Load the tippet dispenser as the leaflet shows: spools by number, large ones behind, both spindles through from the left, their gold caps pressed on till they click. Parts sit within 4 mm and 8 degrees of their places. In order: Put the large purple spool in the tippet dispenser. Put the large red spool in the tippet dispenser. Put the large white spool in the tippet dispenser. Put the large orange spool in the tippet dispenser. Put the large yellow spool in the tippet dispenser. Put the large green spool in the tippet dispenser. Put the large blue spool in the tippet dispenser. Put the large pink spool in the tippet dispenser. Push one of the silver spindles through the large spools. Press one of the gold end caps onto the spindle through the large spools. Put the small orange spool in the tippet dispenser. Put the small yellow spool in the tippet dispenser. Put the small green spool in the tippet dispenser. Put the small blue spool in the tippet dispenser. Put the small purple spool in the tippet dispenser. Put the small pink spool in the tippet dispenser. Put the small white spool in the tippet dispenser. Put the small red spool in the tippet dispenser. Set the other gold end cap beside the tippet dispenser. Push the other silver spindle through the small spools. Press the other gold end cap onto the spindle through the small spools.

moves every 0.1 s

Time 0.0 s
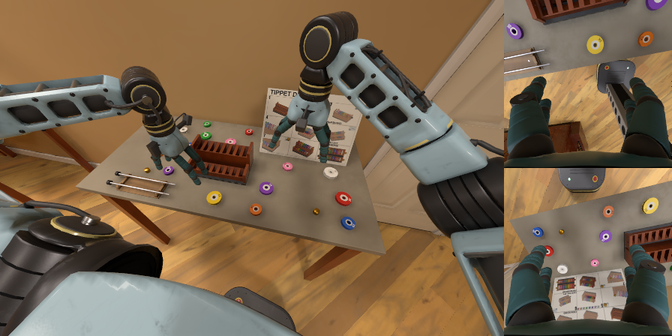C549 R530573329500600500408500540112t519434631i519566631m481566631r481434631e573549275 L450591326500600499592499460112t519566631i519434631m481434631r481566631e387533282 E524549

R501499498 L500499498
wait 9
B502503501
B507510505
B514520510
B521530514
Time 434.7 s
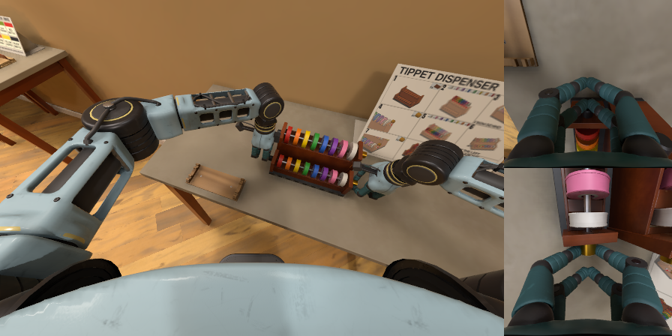C559 R587622307502597525534475591015t518485630i519516631m481505630r481495630e626550231 L509622337501600501535499594000t519504630i519494631m481495630r481505630e440557303 E500558

hold
hold
R498498498
R499498498
hold
R500498499 L499499498
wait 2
R500498498
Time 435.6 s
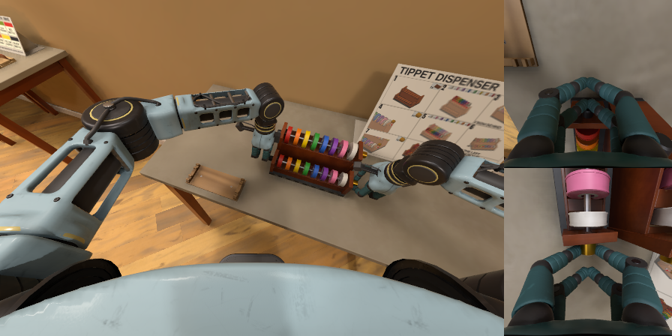C559 R587622307502597525534476591015t519485630i519516631m481505630r481495630e627550230 L509622337501600501535499594000t519504630i519494631m481495630r481505631e440557303 E500558

R501498498
hold
R499499499
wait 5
Rt500517493i500473487m500476485r500524485 L498499499
Rt500508497i500486495m500488494r500512494 L495499500
R500498498t500499500i500501500m500501500r500499500 L490498502
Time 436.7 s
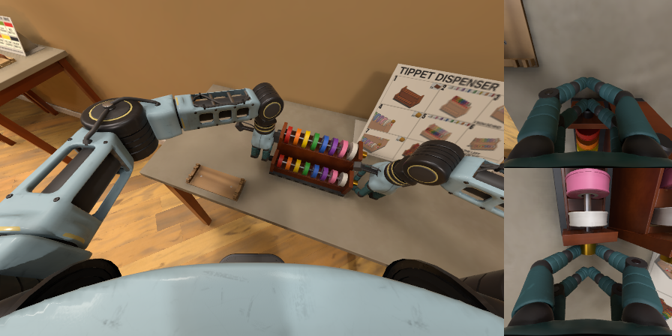C559 R587622307502597525534476591016t519484630i519517631m481505630r481494630e626550231 L508622337501600501535499594000t519504630i519494631m481495630r481505630e440557303 E500558

R504498496t500498500i500502500m500502500r500498500 L484496504
R509497495t500496500i500504500m500504500r500496500 L480493506r500479488
R515494493498500501500t500488500i500511500m500518500r500483500 L478490506t500492495i500515491m500514492r500486492
R519491492495500502500t500494500i500505500m500512500r500488500 L478487507t500500499i500504497m500503498r500497498
R521488493491500503500t500491500i500509500m500516500r500484500 L479484507t500517500i500486500m500485500r500515500
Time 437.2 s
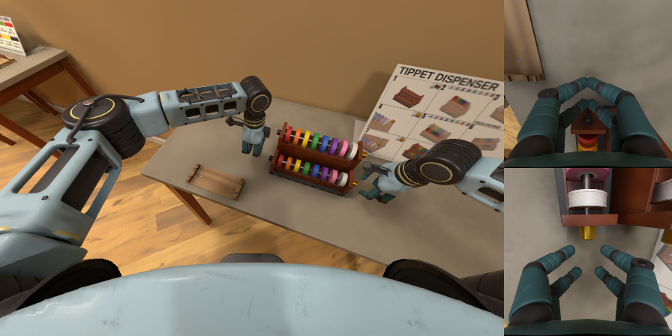C559 R592620305501597522534479591034t519475631i519525631m481519631r481481631e626549227 L500618340501600501535499594000t519506630i519493630m481494630r481506631e433556303 E500558

R520487495489500503500t500497500i500504500 L481481506t500508501i500494501m500493501r500507501
R517484498487500503500t500493500i500507500m500512500r500488500 L484480504t500516501i500483501m500483501r500517501
R513483500487500503500t500496500 L488481503t500505500i500493500m500493500r500507500
R508485502489500503500t500491500i500509500m500511500r500489500 L491485501t500515500i500484500m500484500r500516500
R504488502492499502500 L493488501t500518500i500482500m500481500r500518500
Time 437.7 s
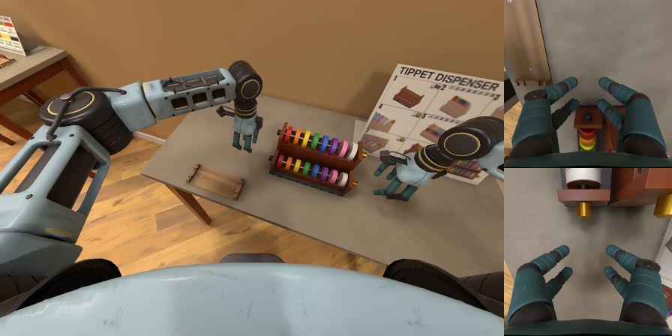C559 R599614304496600506535496594053t519465631i519534631m481534631r481466631e626549229 L495611342501600501535499594035t519526631i519475631m481475631r481525631e429553303 E500558

R501493501495500502500 Li500484500m500484500r500516500
hold
R499498499499500500500
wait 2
L499499499
R501497498t500492500i500508500m500508500r500492500 L497497499t500507500i500492500m500492500r500508500
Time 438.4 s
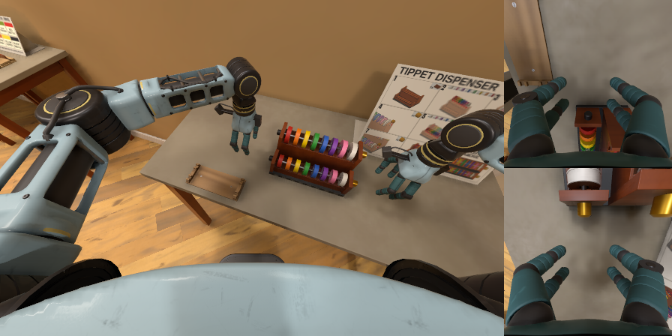C559 R599613304495600502534500594060t519462631i519538631m481538631r481462631e627549231 L494610342501600501535499594060t519538631i519462631m481462631r481538631e428552303 E500558

R505494495 L493493499
R510488491t500490500i500511500m500511500r500489500 L487487499t500510500i500489500m500489500r500511500
R514483487t500493500i500508500m500508500r500492500 L481482499t500508500i500492500m500492500r500508500
R516478485t500491500i500510500m500510500r500490500 L477478500t500510500i500490500m500490500r500510500
R517477484t500493500i500508500m500508500r500492500e497498488 L476477500i500492500m500492500r500508500e483487496
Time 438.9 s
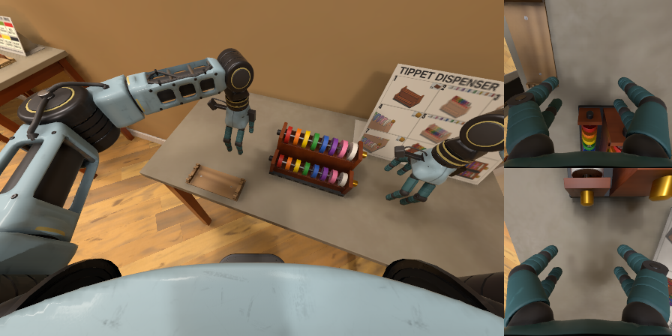C559 R603608301495600503534499594085t519449631i519550631m481550631r481450631e626548226 L489605342501600501535499594085t519551631i519450631m481450631r481550631e423550302 E500558

R518476484t500491500i500510500m500510500r500490500 L476476500t500510500i500489500m500489500r500511500
R518476483500500499500t500493500i500508500m500508500r500492500 L476477500
R516479484t500491500i500510500m500510500r500490500 L479480499t500510500i500490500m500490500r500510500
R512483487t500493500 L483484500m500493500
R508489492m500505500r500495500 L488489500
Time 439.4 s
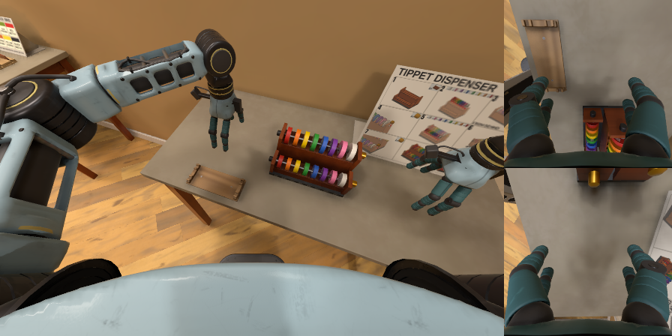C559 R611600295495600503534499594112t519435631i519564631m481564631r481436631e625548218 L480597343501600501535499594112t519566631i519436631m481436631r481564631e416547300 E500558

hold
hold
hold
hold
hold
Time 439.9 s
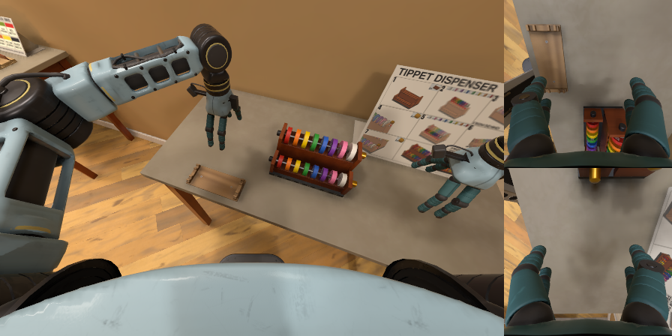C559 R612598294495600502534499594112t519434631i519566631m481566631r481434631e624548217 L479595343501600501535499594112t519567631i519434631m481434631r481566631e416546299 E500558

hold
R499499499
hold
hold
hold
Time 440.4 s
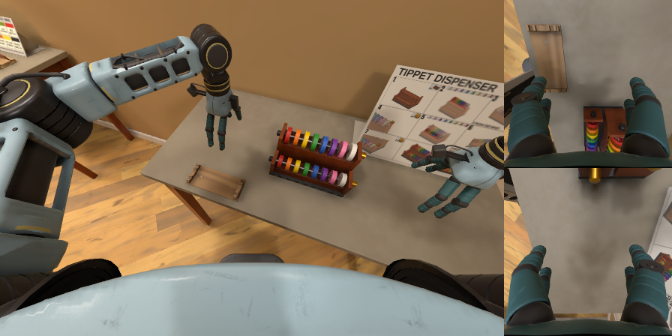C559 R612598294495600502534499594112t519434631i519566631m481566631r481434631e624548217 L479595343501600501535499594112t519567631i519434631m481434631r481566631e416546299 E500558

done
